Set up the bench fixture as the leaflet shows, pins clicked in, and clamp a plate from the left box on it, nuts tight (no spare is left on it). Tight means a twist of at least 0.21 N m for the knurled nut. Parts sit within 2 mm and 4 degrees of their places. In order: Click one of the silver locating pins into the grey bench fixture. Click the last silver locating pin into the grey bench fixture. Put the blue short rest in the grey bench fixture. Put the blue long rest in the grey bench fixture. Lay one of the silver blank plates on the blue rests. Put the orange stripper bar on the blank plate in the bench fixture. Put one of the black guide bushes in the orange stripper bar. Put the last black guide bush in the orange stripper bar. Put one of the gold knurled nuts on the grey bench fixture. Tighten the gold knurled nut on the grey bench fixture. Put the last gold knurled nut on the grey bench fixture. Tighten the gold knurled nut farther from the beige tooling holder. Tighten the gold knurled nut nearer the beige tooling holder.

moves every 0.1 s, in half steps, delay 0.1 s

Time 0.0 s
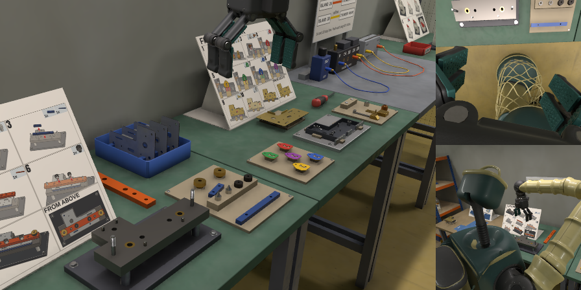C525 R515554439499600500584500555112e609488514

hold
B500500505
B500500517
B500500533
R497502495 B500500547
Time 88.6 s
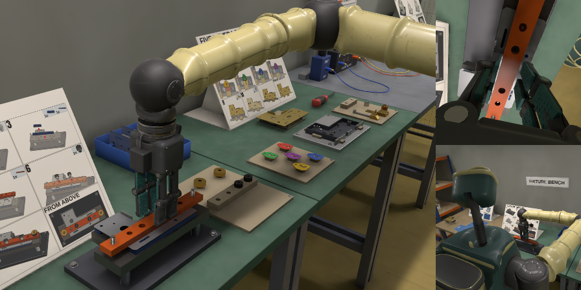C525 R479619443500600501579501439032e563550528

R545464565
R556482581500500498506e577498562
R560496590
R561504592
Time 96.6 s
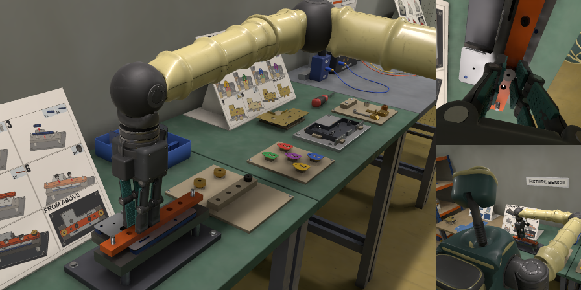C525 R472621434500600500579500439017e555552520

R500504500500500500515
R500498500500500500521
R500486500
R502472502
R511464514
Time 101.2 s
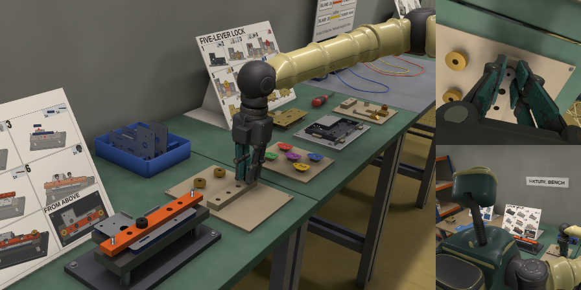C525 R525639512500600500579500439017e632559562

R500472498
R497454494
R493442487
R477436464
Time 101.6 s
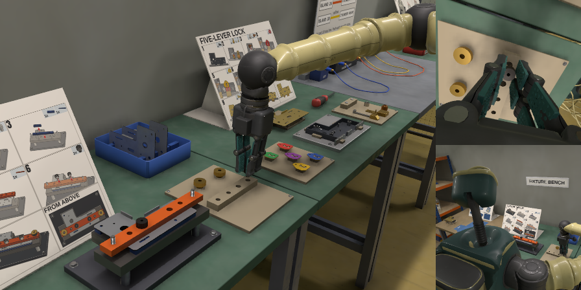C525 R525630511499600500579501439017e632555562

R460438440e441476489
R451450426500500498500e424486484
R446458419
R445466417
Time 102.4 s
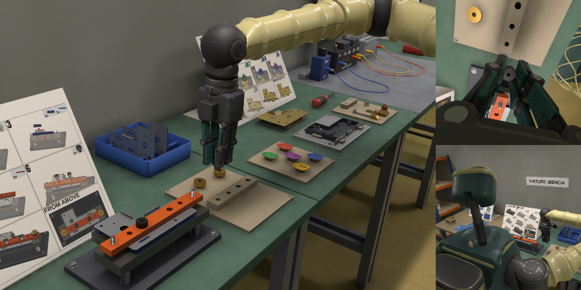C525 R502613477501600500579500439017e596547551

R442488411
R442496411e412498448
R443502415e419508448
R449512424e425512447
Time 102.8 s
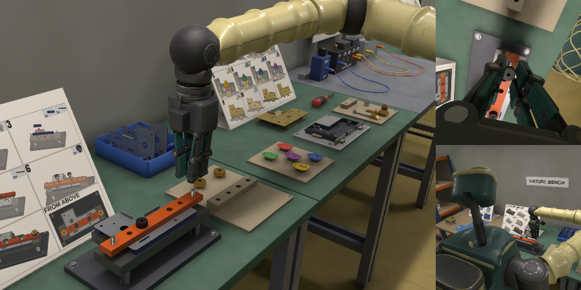C525 R489612458501600500579500439017e577546539

R457518435e441510456
R474524458e462514471
R489522484
R498516498
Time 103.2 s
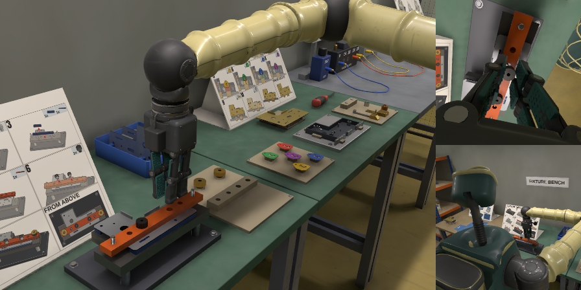C525 R483616448501600501579500439017e568549532

R500506502500500500500
hold
hold
R500502500
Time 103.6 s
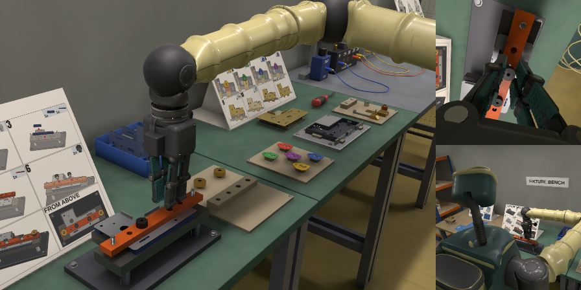C525 R483617448501600501579500439017e567549532

R500506502
R500510500500500502500
R500512500
R502510500
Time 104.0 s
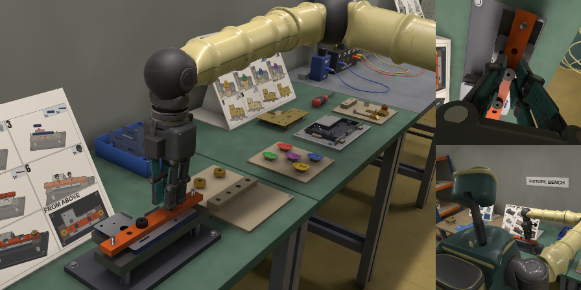C525 R483619448500600501579501439017e568550532

R500510500
R500510500
R500510500
R500508500
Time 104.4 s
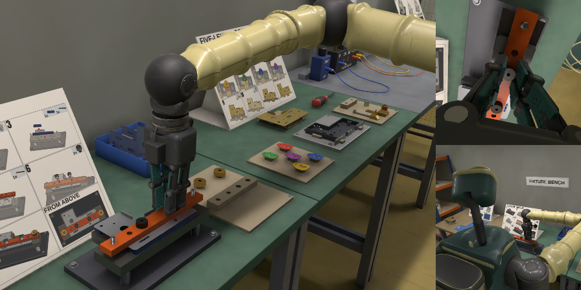C525 R483621448500600501579501439017e568551533

hold
hold
R500504500502500500514
R500498500502500500529
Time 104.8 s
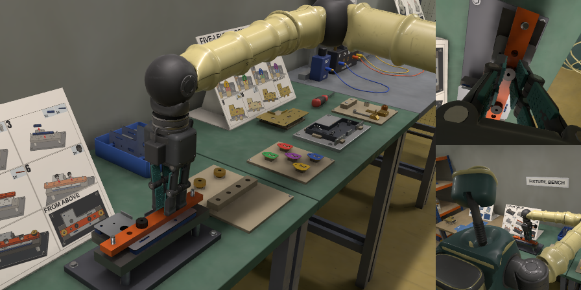C525 R483622448500600501579501439020e567551532

R500486500
R500472502500498500500
R505460513500490500500
R508456531500480500500e524482518
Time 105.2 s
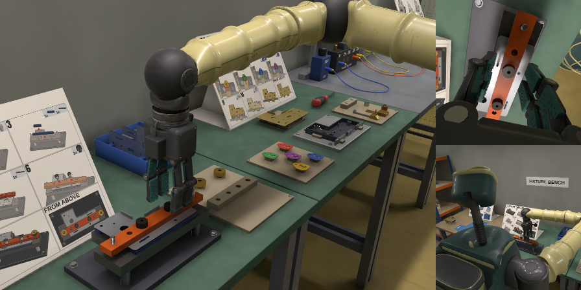C525 R483616450500600501581501441046e569548533

R513468559500472500500e541492531
R518484580500468498500e552500539
R522500592500466498500
R522512592500466500500
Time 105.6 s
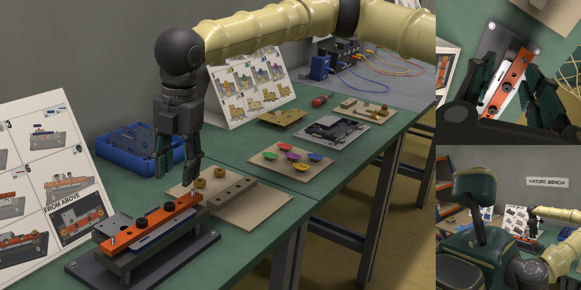C525 R487612466500600501592500462046e580547541

R521522590500466500500
R521526590500466500500
R519532588500466500500e557520532
R519534586500466500500e557526530
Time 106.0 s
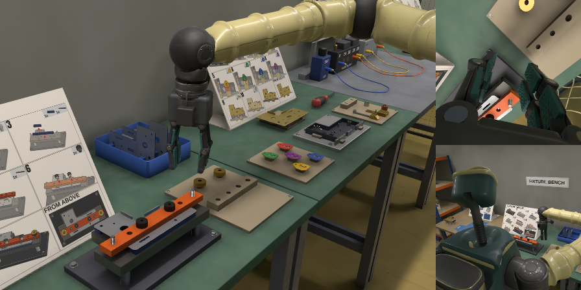C525 R492618486500600501599500487046e593550549

R520538584500466500500e552522525
R520542582502468500500e547522522
R516548572502470500500
R513548559500472500500
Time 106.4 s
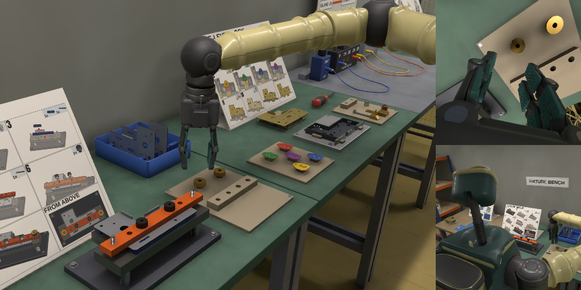C525 R496627503500600501599500512046e603555554

R509544535500482500500
R502528512500492500500
R500514500
hold
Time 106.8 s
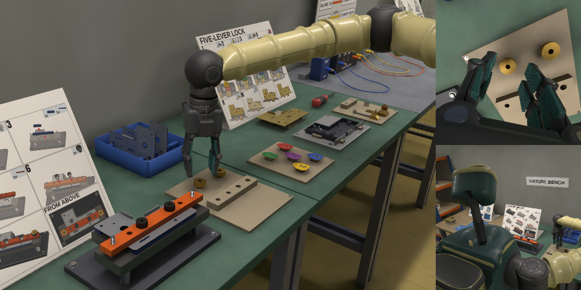C525 R497634508500600500598500521046e606558555

hold
hold
R500508500500500500496
R500518500
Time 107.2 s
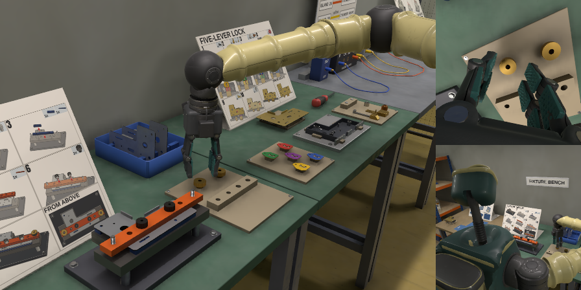C525 R497635508500600500598500521044e606558555

R498526498
R498528498
R500526500
R500520500
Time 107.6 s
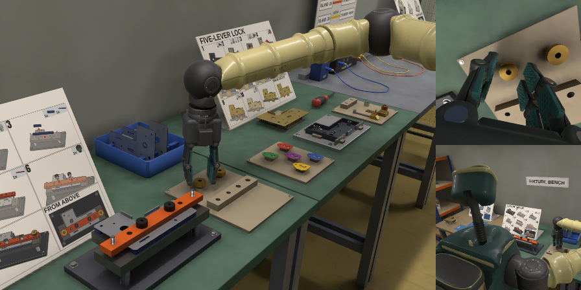C525 R497640508500600500598500521042e605561555

hold
R500502498
R500498498500500502496
hold
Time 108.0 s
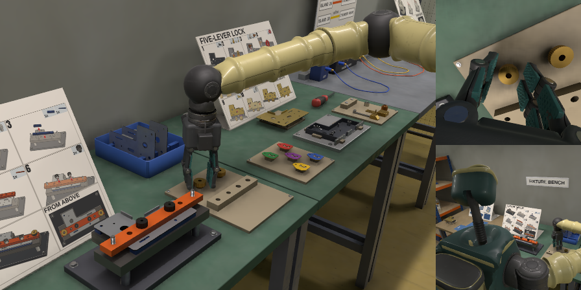C525 R497642508500600500598500521039e605561554

hold
R500500500500500500462
hold
hold
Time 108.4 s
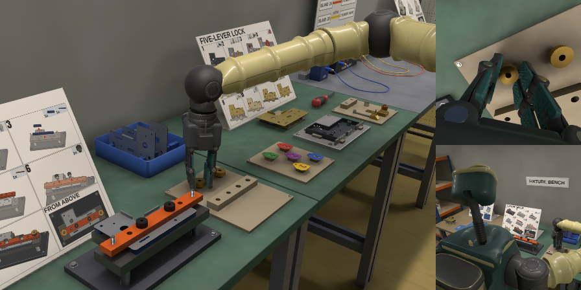C525 R497642508499600500598501521027e605561555

hold
hold
hold
R500488498500496500500
R500474492500492500500
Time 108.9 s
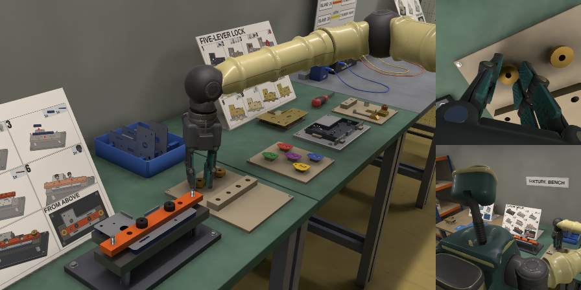C525 R497642508499600500598500522027e605561555

R499460476500482500500
R496452460500470500500e485480495
R494450450502466498500e478482492
R495454444502466498500
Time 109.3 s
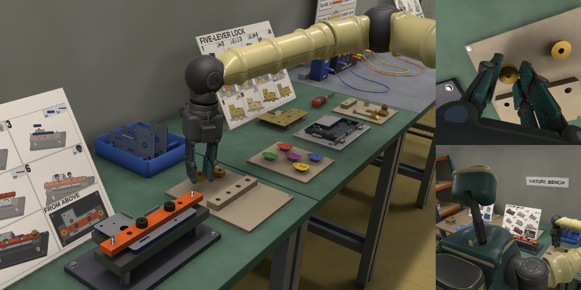C525 R496633502499600500593501538027e602557554

R495458442500464500500
R497460440498464500500
R496460438500466500500
R496464438500466500500
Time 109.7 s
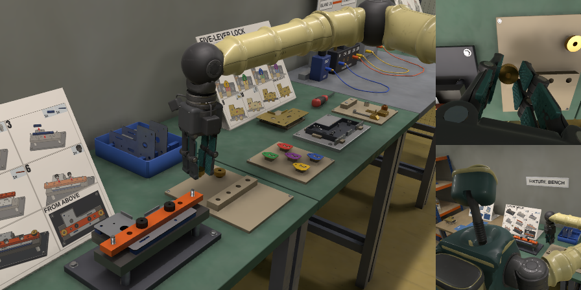C525 R495624489499600501579500561027e596552551

R496468436500464500500e468488484
R496468436500464500500e464492482
R494470436500466498500
R493472434500466500500
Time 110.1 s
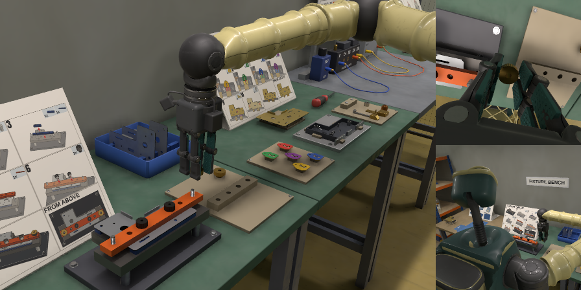C525 R494616476499600501560500580027e589549547

R496486436500468500500
R496490446498472500500
R499504464498480500500
R501514484500490500500
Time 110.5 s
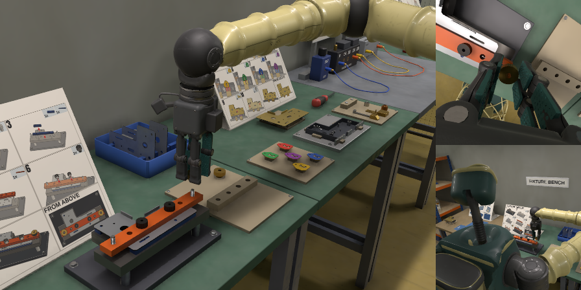C525 R493613463499600500541500591027e582547543

R499512496
hold
hold
hold
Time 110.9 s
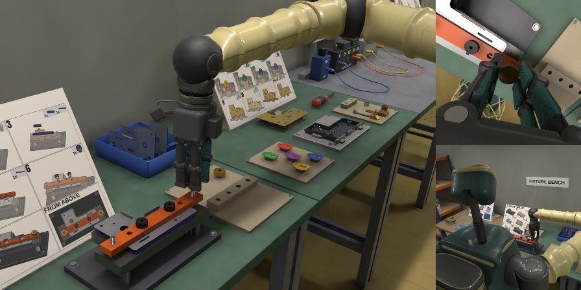C525 R493615462499600501539500592027e581548543

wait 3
R502500500
hold
hold
R500498500
hold
R498504500
R498508498
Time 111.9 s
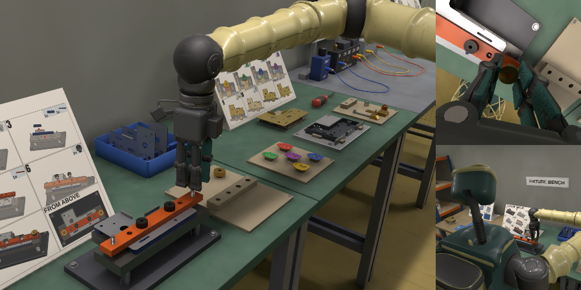C525 R493616462499600501539500592027e582548543

R500510498
R500508500
R500510500
R500510500e500514500
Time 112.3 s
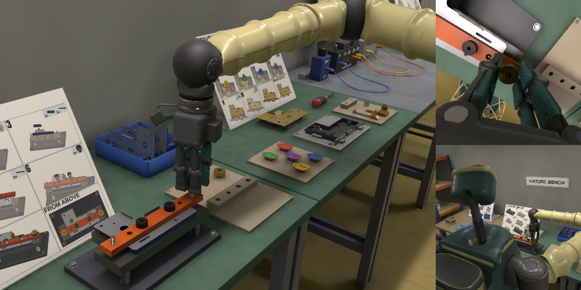C525 R493618462499600500539500592027e581549543

R500508500
R500506500
R498504500
hold
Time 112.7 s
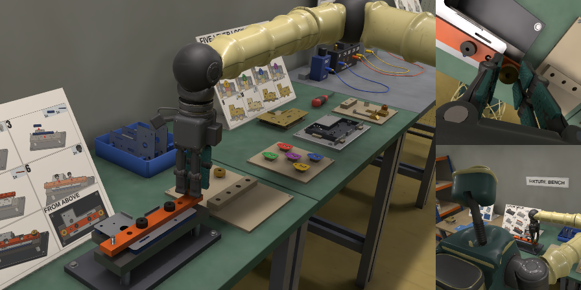C525 R493619462499600501539500592027e581551543

hold
R498504500500538500500
R498504500500578500500
R500504500500594500500e500502500
R500504500500594500500
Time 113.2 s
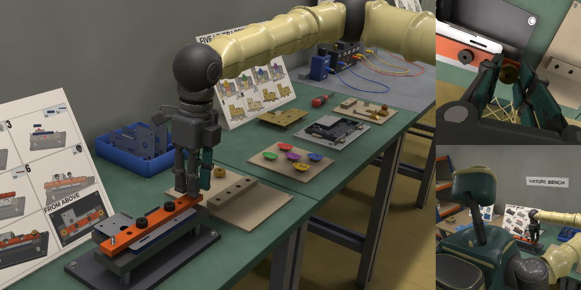C525 R493619462500600501569500572026e581550543

R500504500500594500500e498506498
R500504500500596500500
R500504500500594498500
R500502500500594498500e498504498
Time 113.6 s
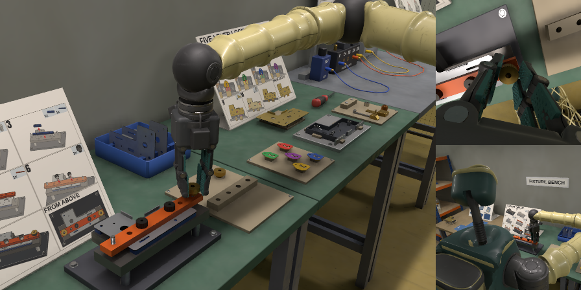C525 R493619462500600501600500510026e581550542

R500502500500594500500
R500502500500594500500
R500502500500594498500e500500500
R500502500500588498500
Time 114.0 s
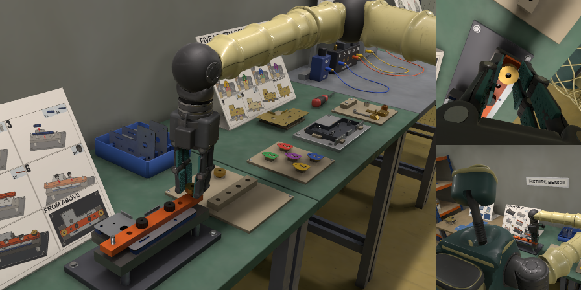C525 R493619462500600500582500442026e581550542

R500502500500554500500
R500502500500520500500
hold
hold
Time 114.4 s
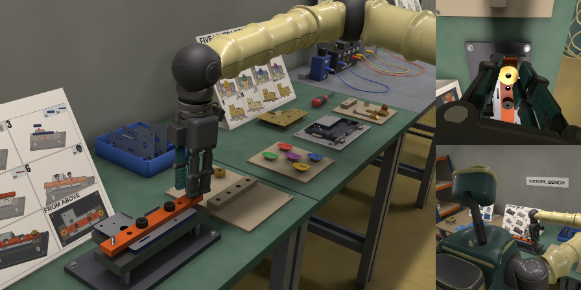C525 R493619462500600500558500419026e581550542

R500500500500500500500
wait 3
R500500500500500500514
R500500500500500500504
hold
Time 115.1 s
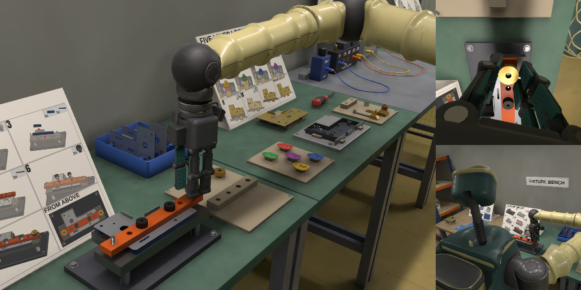C525 R493619462500600500558500419037e581550542

hold
hold
R501500496
R505500495
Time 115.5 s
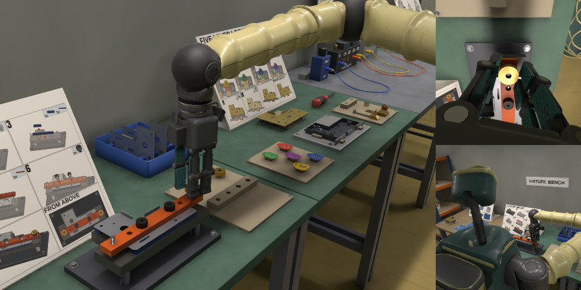C525 R493619462500600500558500419031e581550542

R519500504
R534500518
R528500521
R507500517
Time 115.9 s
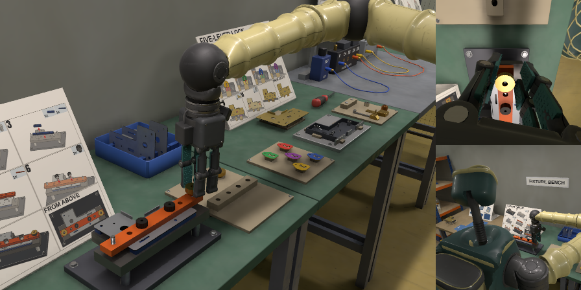C525 R498619465500600500558500419031e586549545

R482500499
R462500481
R452500473e454502470
R454500472e458506473
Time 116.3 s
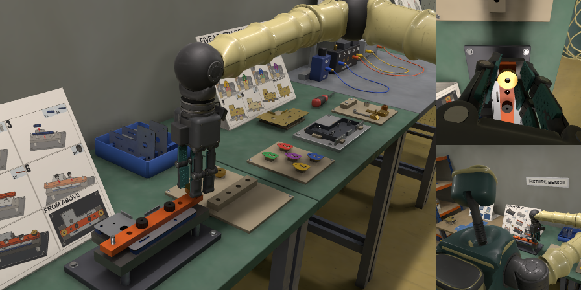C525 R492619461501600500559499419032e580549542

R471500477
R493500483
R518500501
R536498517
